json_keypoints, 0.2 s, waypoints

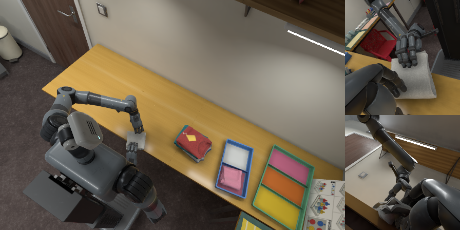R 327 24 831, 86 41 -30, 27 14 95, 5, tips 17 39 122, 25 60 125, 6 60 125, -13 56 122. L 432 71 868, 7 8 -99, 52 85 10, 44, tips 17 -17 123, 26 -77 125, 6 -77 124, -15 -77 121. Base. Camera -33 -331 2115, 48 16 -86, 49 -86 11
{"right": {"points": [223.3, -25.0, 867.4, 323.3, 21.9, 819.1, 330.0, 25.3, 842.6], "thumb": [16.8, 39.0, 122.0], "index": [24.7, 60.5, 124.7], "middle": [5.6, 60.0, 124.6], "ring": [-13.3, 55.8, 121.6]}, "left": {"points": [423.7, 61.7, 987.3, 448.3, 98.5, 871.2, 414.9, 44.3, 864.6], "thumb": [16.7, -16.5, 123.4], "index": [26.3, -77.0, 124.8], "middle": [5.6, -77.1, 124.3], "ring": [-15.3, -77.2, 121.0]}, "base": [0.0, 0.0, 0.000]}

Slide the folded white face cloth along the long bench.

{"right": {"points": [223.1, -25.2, 866.2, 323.5, 22.1, 819.6, 329.1, 24.8, 838.6], "thumb": [21.7, 70.8, 105.7], "index": [22.7, 37.4, 114.6], "middle": [5.6, 48.6, 119.2], "ring": [-12.5, 49.6, 119.0]}, "left": {"points": [424.0, 58.8, 977.9, 448.7, 95.6, 861.8, 415.1, 41.1, 855.2], "thumb": [16.6, -16.5, 123.4], "index": [26.4, -77.1, 124.8], "middle": [5.6, -76.9, 124.3], "ring": [-15.1, -76.9, 121.0]}}
